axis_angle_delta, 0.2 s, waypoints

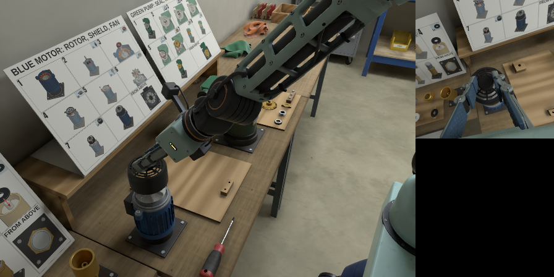R 565 150 255, 70 5 -71, 7 -100 0, 34. Camera 167 527 719, 43 -67 -61, -84 -54 -1

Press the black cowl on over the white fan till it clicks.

position: 0.0 0.0 0.1; rotation: 0.85 0.32 0.43 0.1; gripper: 0.0
